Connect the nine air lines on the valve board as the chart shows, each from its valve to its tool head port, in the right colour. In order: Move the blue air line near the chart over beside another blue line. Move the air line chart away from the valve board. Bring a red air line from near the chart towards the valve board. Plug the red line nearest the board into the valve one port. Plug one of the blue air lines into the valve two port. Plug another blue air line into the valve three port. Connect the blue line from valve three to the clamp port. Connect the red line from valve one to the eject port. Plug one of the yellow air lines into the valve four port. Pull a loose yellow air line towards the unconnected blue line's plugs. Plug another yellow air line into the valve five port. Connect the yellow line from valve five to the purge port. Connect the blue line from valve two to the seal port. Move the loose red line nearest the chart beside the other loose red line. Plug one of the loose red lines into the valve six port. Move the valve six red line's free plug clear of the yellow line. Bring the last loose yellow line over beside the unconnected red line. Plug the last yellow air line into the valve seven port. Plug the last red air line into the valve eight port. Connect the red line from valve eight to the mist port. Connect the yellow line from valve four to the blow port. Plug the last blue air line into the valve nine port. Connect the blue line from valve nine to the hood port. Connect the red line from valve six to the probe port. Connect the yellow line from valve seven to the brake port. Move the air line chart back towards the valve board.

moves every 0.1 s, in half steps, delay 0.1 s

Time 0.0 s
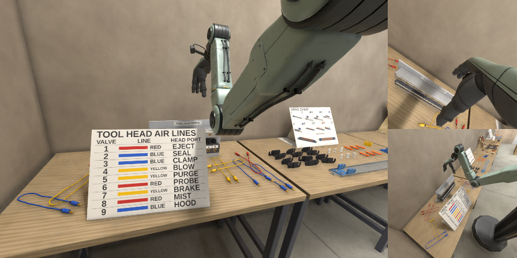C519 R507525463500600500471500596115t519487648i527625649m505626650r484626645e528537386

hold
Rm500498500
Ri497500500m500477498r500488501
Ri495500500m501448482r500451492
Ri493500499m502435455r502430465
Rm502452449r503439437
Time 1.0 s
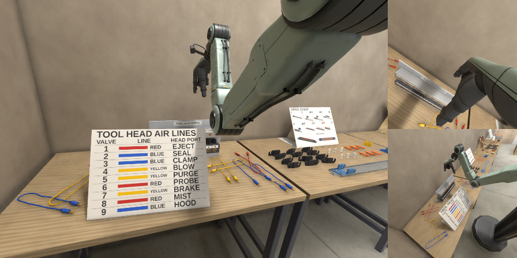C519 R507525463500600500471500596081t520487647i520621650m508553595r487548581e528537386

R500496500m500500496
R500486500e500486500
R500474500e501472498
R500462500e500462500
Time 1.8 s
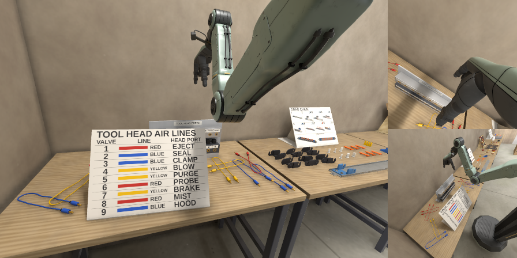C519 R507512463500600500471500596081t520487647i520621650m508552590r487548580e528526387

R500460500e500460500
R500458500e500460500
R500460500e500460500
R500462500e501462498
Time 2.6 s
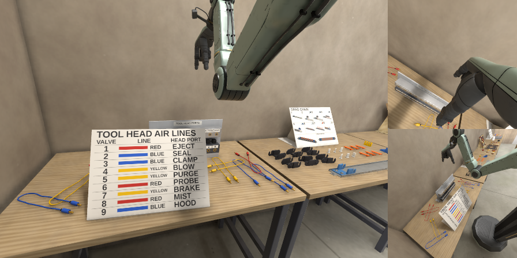C519 R507495463500600500471500596081t520487647i520621650m508552590r487548580e528508387

R500468500e500464496
R501478498e501474494
hold
hold
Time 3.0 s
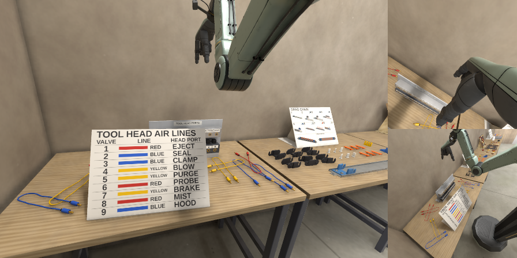C519 R507488463500600500471500596081t520487647i520621650m508552590r487548580e528501386

hold
hold
hold
R516508491503504499500t500502500i500499500
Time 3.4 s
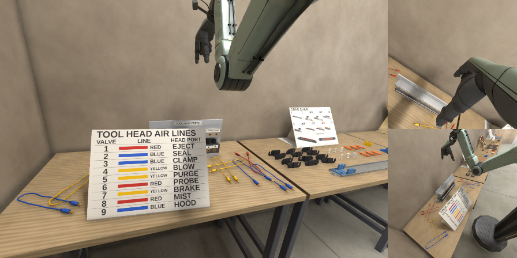C519 R507489463500600500471500596081t520487647i520621650m508552590r487548580e528501386

R537518481507506499500t500505501i500496500
R561530471512510499500t500508501i500493500
R579538463514514499500t500509501i500494499
R591544456514516499500t500511500
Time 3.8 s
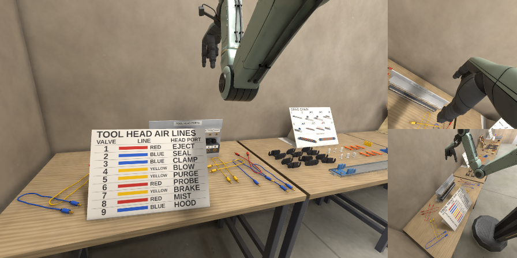C519 R517494459501600507477494597070t520493649i520613652m508552590r487548580e532507380

R594548450516518500500t500511500i500495499
R594550450517520498500t500511500i500493500
R596548451516520495500t500509499i499490496
R597548450516518495500t500510493i500489490
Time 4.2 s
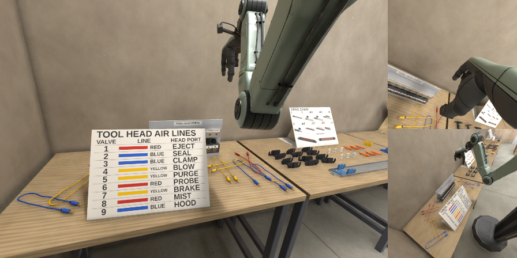C519 R538504448503598520491481598053t520507649i520605650m508552590r487548580e541523362

R595548449515518497500t501511485i501490485
R595548449514520496500t501510483i502491484
R595548449514522494500i502491490
R593548448516522495500t501506493i502491495
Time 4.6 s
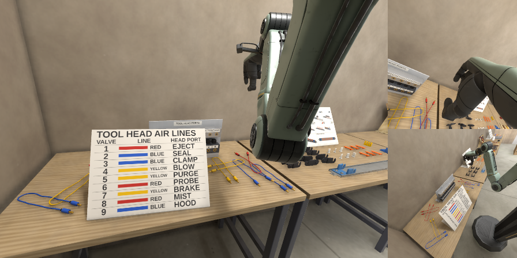C519 R560515437509595530504469595031t521521633i521590633m508552590r487548580e546533339

R593548448516522495500t501508497i501490499
R593548448514522494500t501510498i501495500
R592548447514522494500i501495500
R588546449514522494500t500506500i500496500
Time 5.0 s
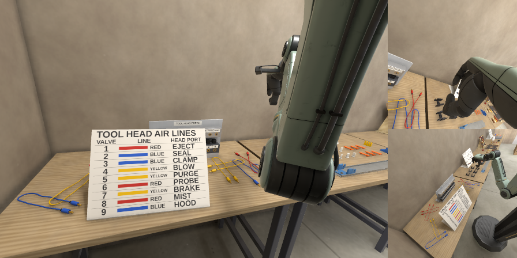C519 R581525426518590539518458589017t522530629i523580630m508552590r487548580e543538316

R578540455512522495500t500502500i500499500
R559532466509518496500t501501499i501495498m500500498r500500498
R539522478506512497500t500497500i500499500m500500499r500500499
R521512491502506496500t500501500m500500501
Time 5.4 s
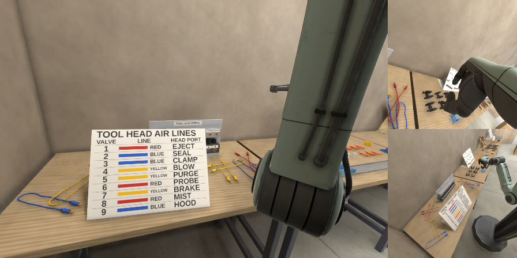C519 R597532417526586544529450581012t522534628i524576630m508552589r487548579e537538302

Rt500502500i500499500m500500501
Rt501511496i502491496m500500498r500500498
Rt500501500i500500501m500501500r500500501
Rt500502500i500499500m500501500r500500501
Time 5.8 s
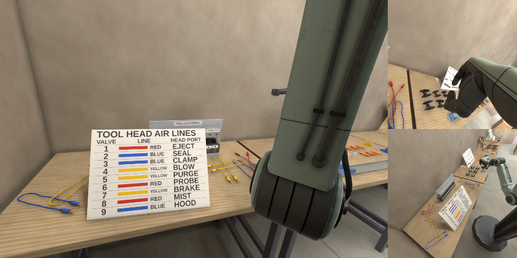C519 R599533416527586544530449581004t523539627i525571628m508552588r487548578e536538301

Rt499497502i498505502m500500502 B500500496
Ri499503501 B500500488
B500500479
B500500472
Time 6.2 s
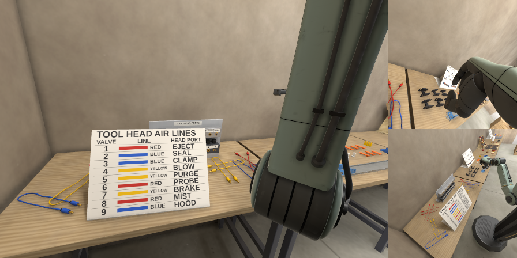C519 R601533415529586543532449580008t522537628i524576630m508553590r487548580e536538301

R503500499 B500500465
B500500458
B500500451
B500500446
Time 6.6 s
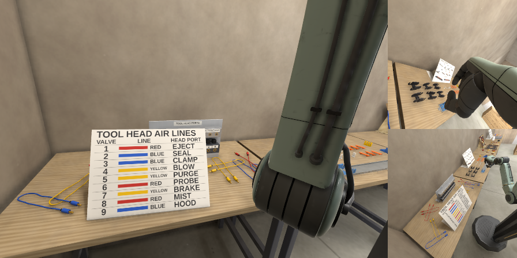C519 R616533408533586540541449576009t522537628i523576631m508553590r487548580e537538302

B500500442
B500500439
B500500437
B500500435
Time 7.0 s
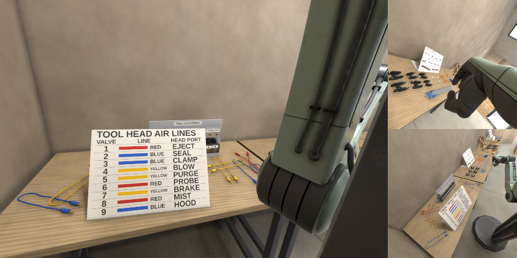C519 R637533393540586533554449567009t522537628i523576631m508553590r487548580e540538303

B500500435
B500500435
B500500437
B500500441
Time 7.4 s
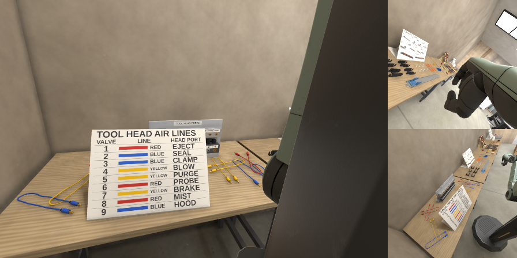C519 R656533373546586524566449555009t522537628i523576631m508553590r487548580e543538304

B500500445
B500500449
B500500455
B500500462
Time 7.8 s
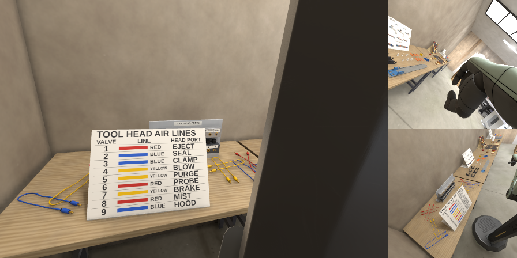C519 R668533353549586516574449543009t522537628i523576631m508553590r487548580e546538305

B500500469
B500500476
B500500484
R499500502 B500500493
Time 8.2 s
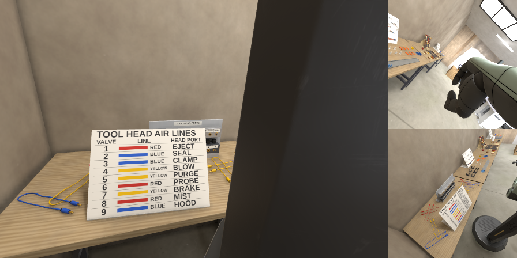C519 R673533342550586512578449536009t522537628i523576631m508553590r487548580e547538305

B505500499
B515500500
B528500500
B539500501
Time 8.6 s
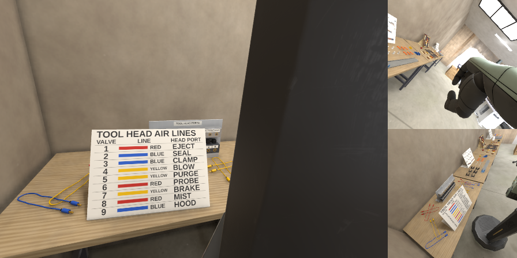C519 R675533344551585512578449536009t522537628i523576631m508553590r487548580e549538307

B547500501
B550500500
B550500500
B546500500
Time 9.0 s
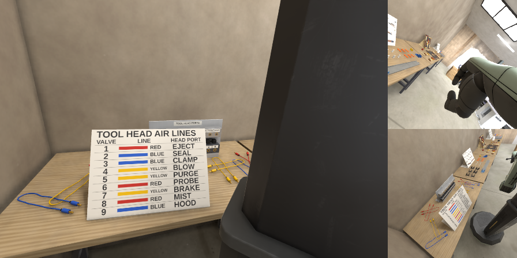C519 R686534364550586511578449536009t522537628i523576631m508553590r487548580e558538325

B538500500
B527500500
B514500500
B504500501
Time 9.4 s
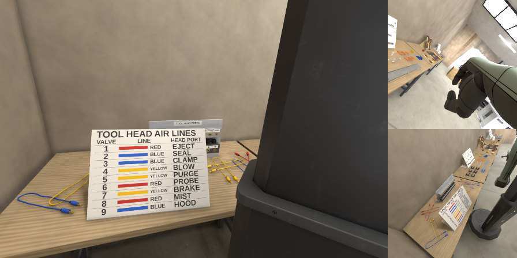C519 R693534378550586511578449536009t522537628i523576631m508553590r487548580e566538339

B500500505
B499500510
B500500515
B500500519
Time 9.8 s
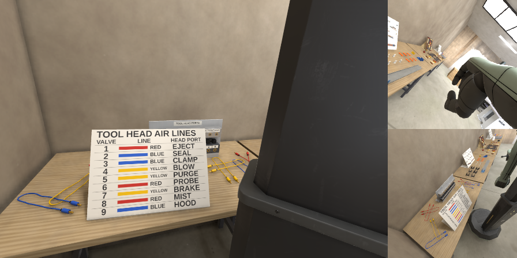C519 R691533379550586513577449537009t522537628i523576631m508553590r487548580e566538340

B500500523
B500500528
R498498499 B500500533
B500500536
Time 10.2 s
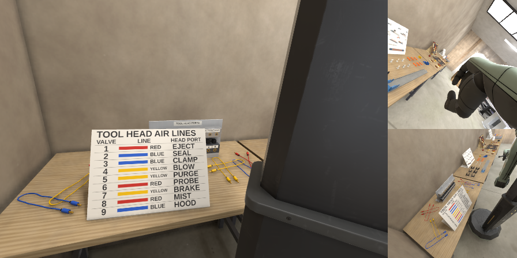C519 R687533389549586516574449543009t522537628i523576631m508553590r487548580e565538341

B500500540
B500500544
B500500548
B500500551
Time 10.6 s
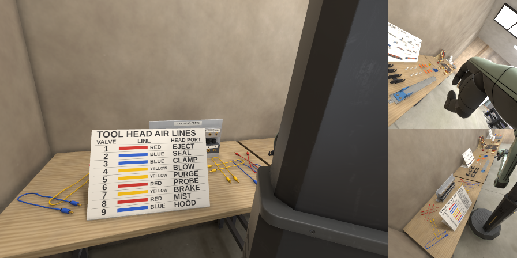C519 R678533405547586522568449553009t522537628i523576631m508553590r487548580e563538340

B500500554
B500500557
R498500502 B500500559
B500500562
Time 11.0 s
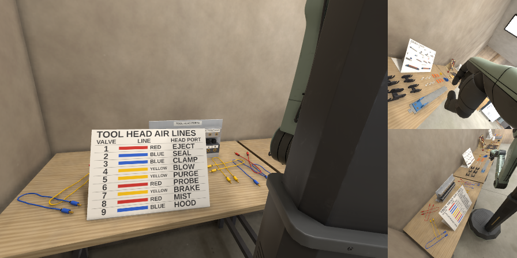C519 R662533423542586530558449564009t522537628i523576631m508553590r487548580e561538340

B500500564
B500500566
B500500567
B500500568
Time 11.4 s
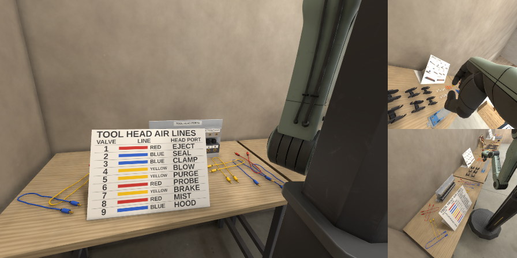C519 R640533440535586538544449574009t522537628i523576631m508553590r487548580e558538338

B500500569
B500500569
B500500569
B500500570
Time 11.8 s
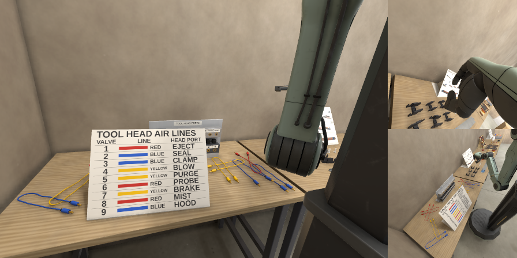C519 R614533454526586544528449582009t522537628i523576631m508553590r487548580e555538336

B500500569
B500500568
B500500567
B500500566
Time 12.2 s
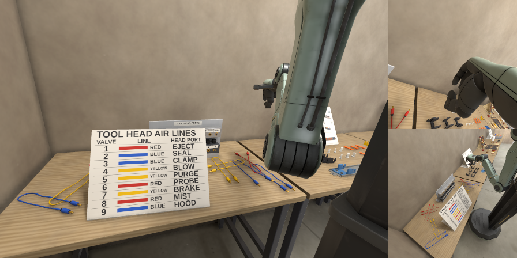C519 R585533461516586549509449586009t522537628i523576631m508553590r487548580e552538334

B500500564
B500500561
B500500559
B500500557
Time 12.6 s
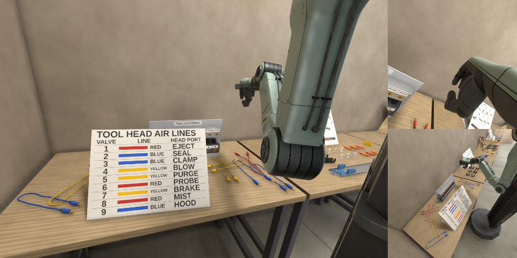C519 R558533462506586551493449586009t522537628i523576631m508553590r487548580e551538331

B500500554
B500500551
B500500548
B500500544
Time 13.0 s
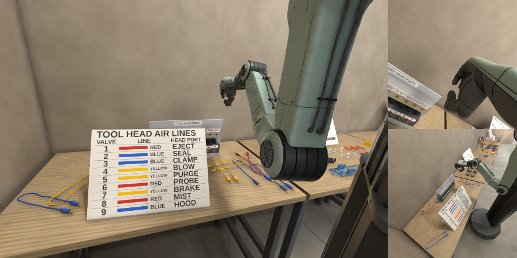C519 R535533459498586552478449583009t522537628i523576631m508553590r487548580e550538329

B500500540
R503500501 B500500537
B500500533
B500500528
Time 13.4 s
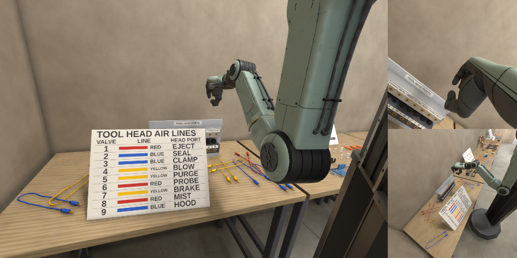C519 R519533455492586551468449580009t522537628i523576631m508553590r487548580e549538327

B500500523
B500500519
B500500515
B500500510
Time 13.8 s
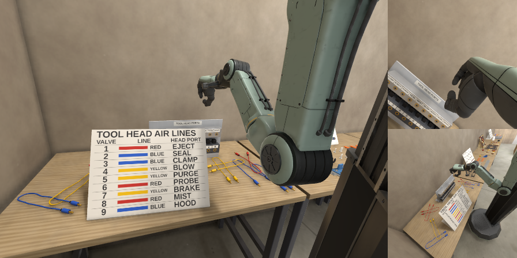C519 R510533451488586550463449578009t522537628i523576631m508553590r487548580e549538326

B500500505
hold
hold
hold
E492500
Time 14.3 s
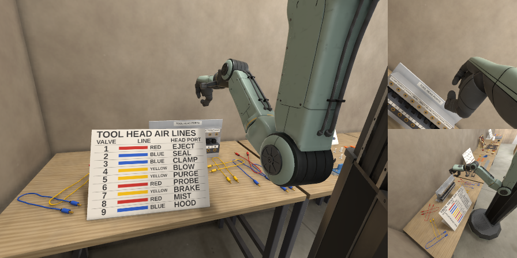C519 R509533450487586550462449577009t522537628i523576631m508553590r487548580e549538325

E469498
E436496
E404495
E381494
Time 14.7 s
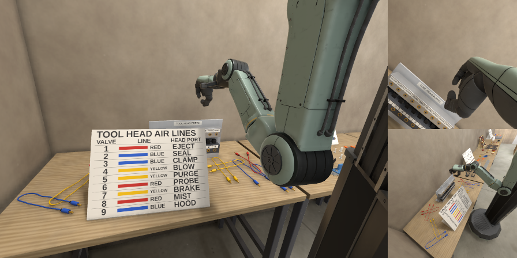C519 R509533450487586550462449577009t522537628i523576631m508553590r487548580e549538325

E373493
E382493
E406495
E441497
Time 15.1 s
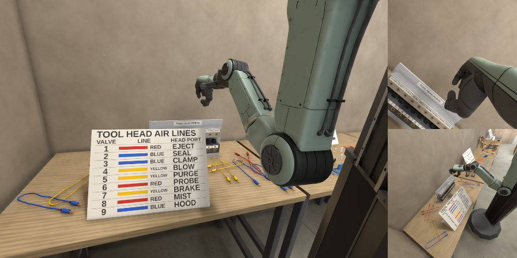C519 R509533450487586550462449577009t522537628i523576631m508553590r487548580e549538325

hold
hold
hold
hold
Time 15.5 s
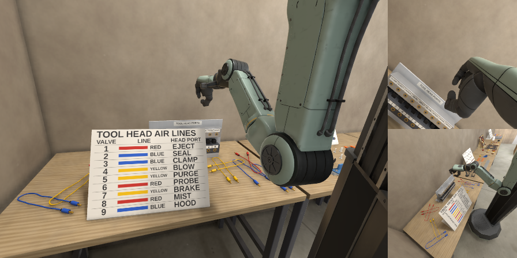C519 R509533450487586550462449577009t522537628i523576631m508553590r487548580e549538325

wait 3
B505500501
B515500501
B526500500
B536500499
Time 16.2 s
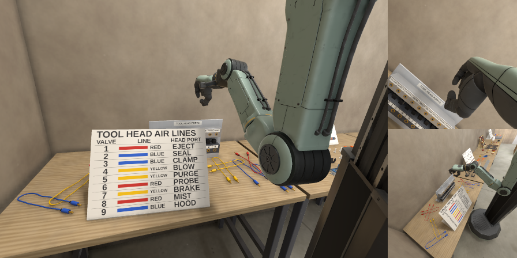C519 R507533451487585550462449577009t522537628i523576631m508553590r487548580e546538326

B544500500
B550500500
B555500500
B556500500
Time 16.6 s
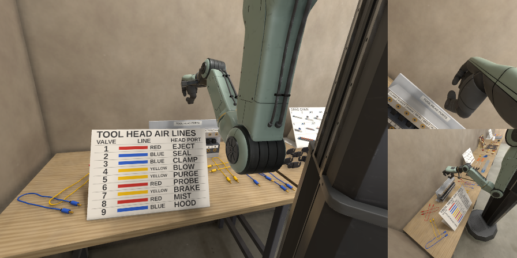C519 R489533460487586550462449577009t522537628i523576631m508553590r487548580e530538335

B555500500
B553500500
B547500500
B539500500
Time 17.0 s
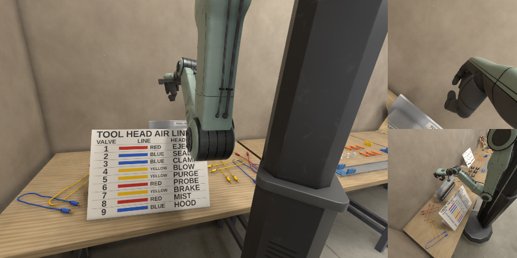C519 R467533471487586550462449577009t522537628i523576631m508553590r487548580e508538346

B530500500
B519500500
B508500500
hold
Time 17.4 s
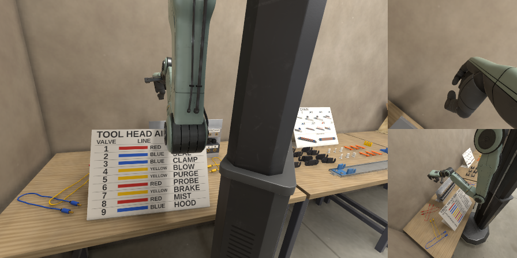C519 R454534477488586550462449577009t522537628i523576631m508553590r487548580e496538352

hold
hold
hold
hold
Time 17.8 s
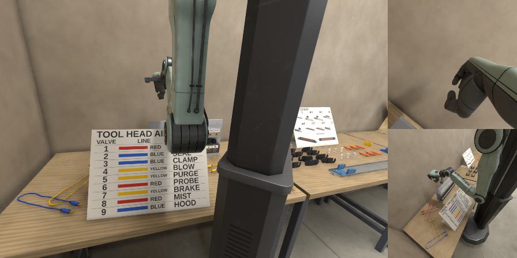C519 R455533477487586550462449577009t522537628i523576631m508553590r487548580e495538352

R485510490496500500500
R467518477488502501500
R447530463482504500500
R427542453476506499500
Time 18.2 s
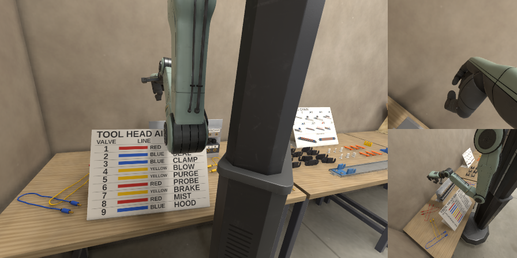C519 R451536475487588547463452580009t522537628i523576631m508553590r487548580e496538352

R418548445475506501500
R417548442477506502500
R420550437477508502500
R421552433479510501500
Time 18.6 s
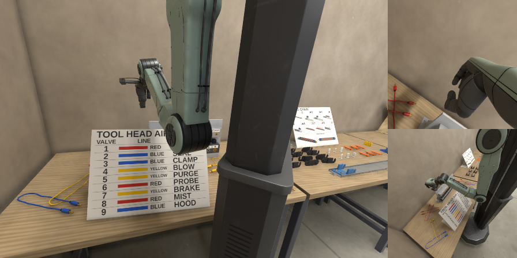C519 R434546462489594531467467588009t522537628i523576631m508553590r487548580e498538354

R421554428483510503500
R422554427485508504500
R425556426485508504500
R425556426485510504500
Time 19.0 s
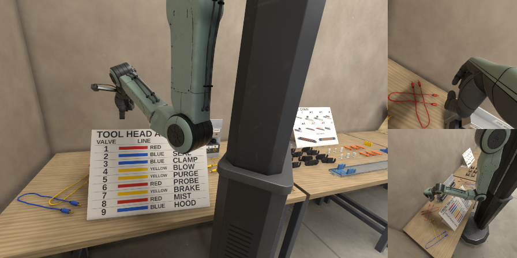C519 R417558446490597520475478594009t522537628i523576631m508553590r487548580e498538357

R426554424487512505500
R427554422488512506500
R427556422488510506500
R428558423488510506500
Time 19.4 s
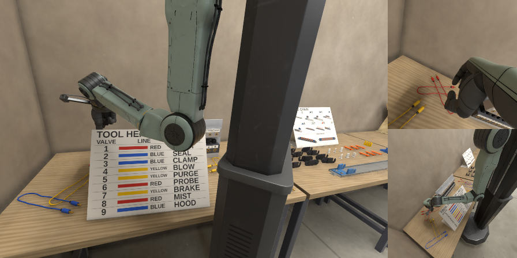C519 R400570429488599512485486598009t522537628i523576631m508553590r487548580e493538360

R431558422490512506500
R431558422491512505500
R434560421491512505500
R436562422492514507500
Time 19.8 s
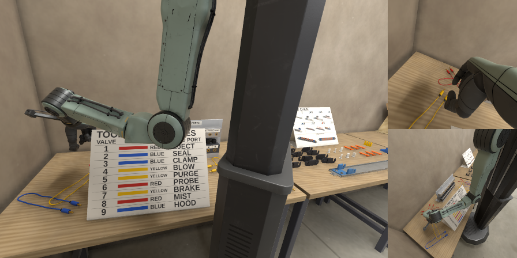C519 R384584411485599507494492599009t522537628i523576631m508553590r487548580e483537362

R437568423492516507500
R441570425492516507500
R453572437495514506500
R462572450495514506500
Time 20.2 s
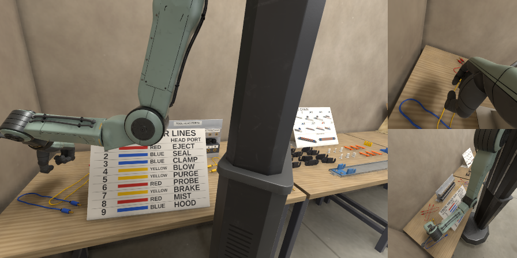C519 R370599394481598505507496600009t522537628i523576631m508553590r487548580e468535360

R475560468495512506500
R487544485496510505500
R496526494
hold
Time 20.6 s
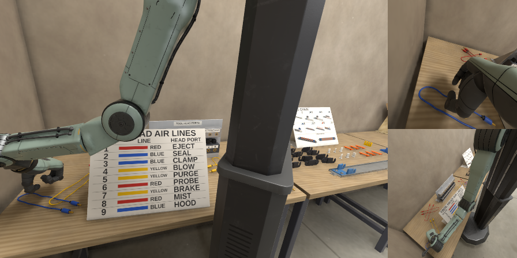C519 R364612386478597505517499599009t522536628i523576631m508553590r487548580e457531358

hold
hold
R501516498498500499500
R499530497
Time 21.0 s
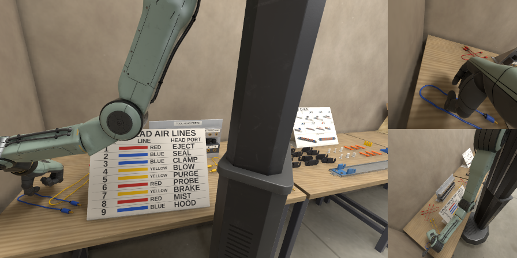C519 R364613385478597504517500599009t522536628i523576631m508553590r487548580e457531358

R497534496
R499532497
R501526498
R502522501
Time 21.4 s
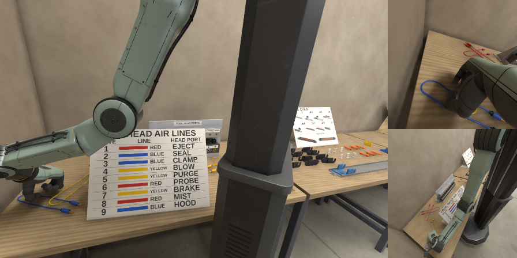C519 R363621385478598503517500599009t522536628i523576631m508553590r487548580e453530357

R502512501
hold
hold
Rt500503500i500497500
Rt500504500i500495500
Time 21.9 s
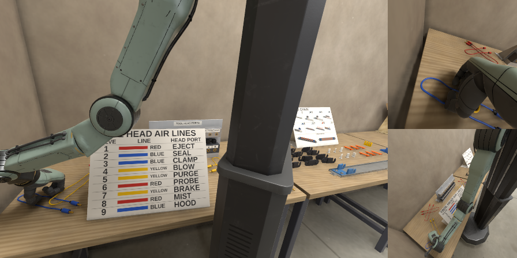C519 R364623385478597503517500599009t522537628i523576630m508553590r487548580e452529357

hold
Rt500502501i500495501
Ri500495501
Ri501495500
